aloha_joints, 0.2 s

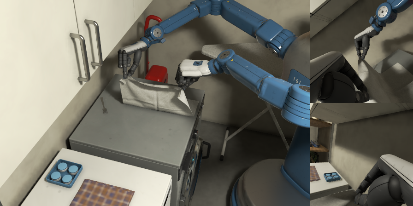R joints -34 100 26 97 129 -13 -5, 795 -553 1078, 44 45 -78, 89 -11 44, 0, tips 18 56 177, 23 74 179, 9 64 89, -14 61 80, -31 59 73. L joints 110 4 -99 108 47 -53 83, 600 -337 1095, 23 -26 -94, -66 66 -35, 0, tips 21 -54 178, 24 -73 178, 9 -64 89, -14 -61 79, -31 -59 72. Torso joints 323. Camera 1300 740 2044, -35 -68 -64, -89 46 0
[1.914, 0.070, -1.736, 1.884, 0.828, -0.921, 1.454, 0.00, 0.021, -0.054, 0.178, 0.024, -0.073, 0.178, 0.009, -0.064, 0.089, -0.014, -0.061, 0.079, -0.031, -0.059, 0.072, -0.601, 1.738, 0.449, 1.691, 2.249, -0.225, -0.092, 0.00, 0.018, 0.056, 0.177, 0.023, 0.074, 0.179, 0.009, 0.064, 0.089, -0.014, 0.061, 0.080, -0.031, 0.059, 0.073, 0.323]

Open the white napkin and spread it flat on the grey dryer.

[1.900, 0.092, -1.774, 1.860, 0.869, -0.895, 1.399, 0.00, 0.024, -0.086, 0.165, 0.029, -0.042, 0.165, 0.009, -0.064, 0.089, -0.014, -0.061, 0.079, -0.030, -0.059, 0.072, -0.637, 1.902, 0.357, 1.680, 2.248, -0.134, -0.012, 0.00, 0.024, 0.086, 0.165, 0.029, 0.044, 0.166, 0.009, 0.064, 0.090, -0.014, 0.061, 0.079, -0.030, 0.058, 0.073, 0.323]
